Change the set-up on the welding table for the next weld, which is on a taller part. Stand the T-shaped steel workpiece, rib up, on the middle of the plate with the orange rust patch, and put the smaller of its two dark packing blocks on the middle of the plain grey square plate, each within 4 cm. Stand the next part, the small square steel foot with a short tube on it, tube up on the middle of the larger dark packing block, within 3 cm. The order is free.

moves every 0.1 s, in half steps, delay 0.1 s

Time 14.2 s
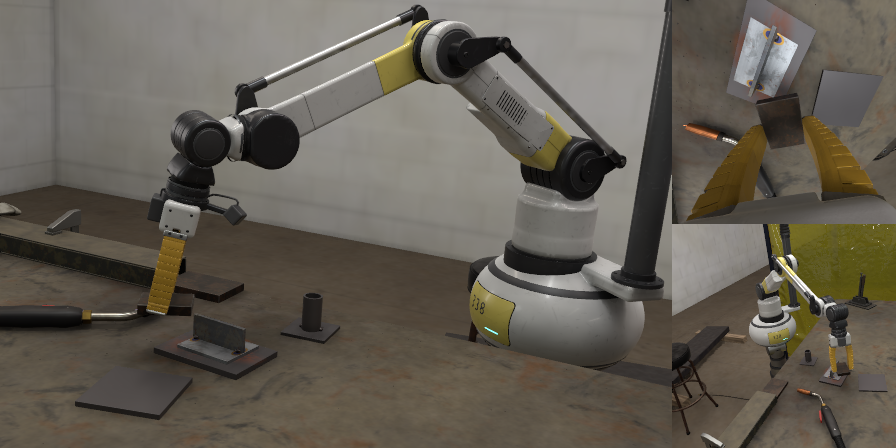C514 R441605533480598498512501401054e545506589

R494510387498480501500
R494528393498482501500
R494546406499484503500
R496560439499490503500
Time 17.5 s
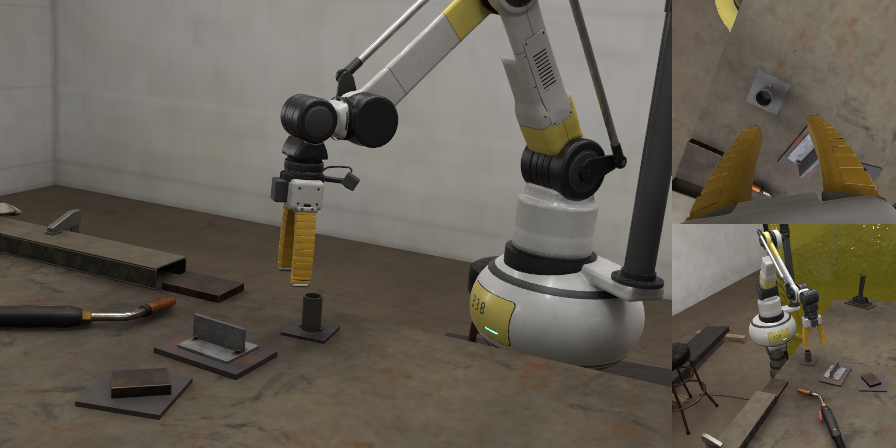C514 R492599566497600499529500404069e570475606

R540518548503500495496
R518512526
hold
R500502500
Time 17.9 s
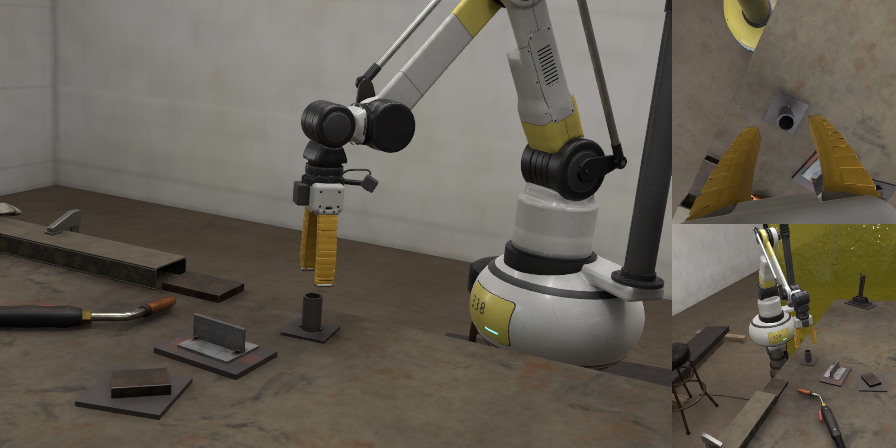C514 R499602575499600500530500405072e574472610

R499502498502500499504
hold
R500500500500500500514
hold
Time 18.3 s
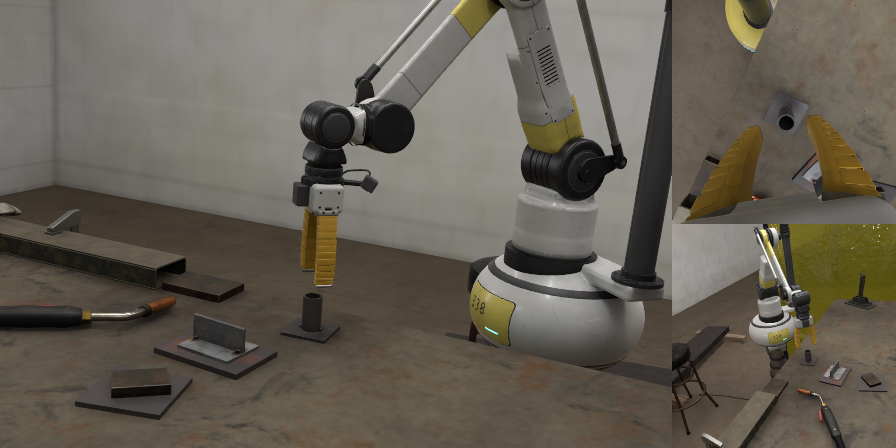C514 R499602574500600501530501405067e574473610

hold
R499522498500500500492
R499546496500500500475
R496566495
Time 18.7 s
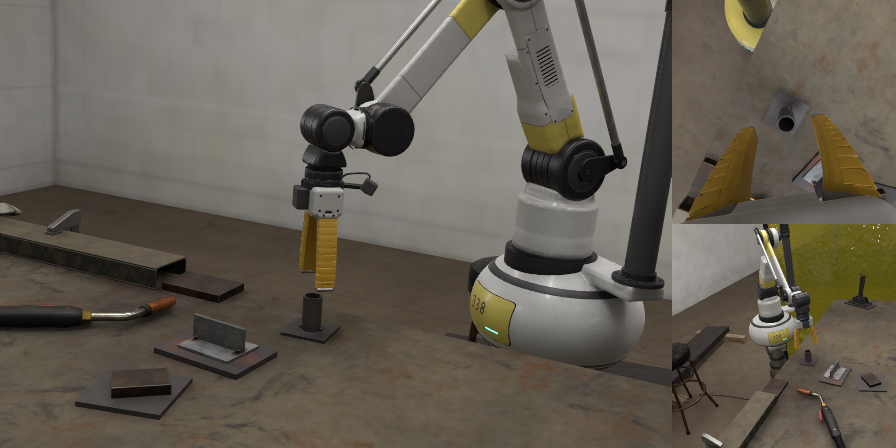C514 R499605574499600500530501405081e573473609

R497568497
R499556498
R501538497
R502520499
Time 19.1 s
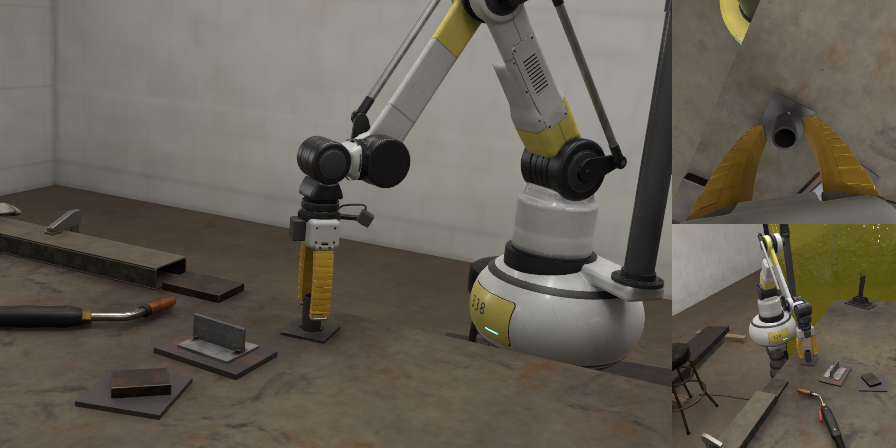C514 R499618574499600500530501405056e564479605

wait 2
R500498500500500500460
R500500500500500500460
R500500500500500500460
hold
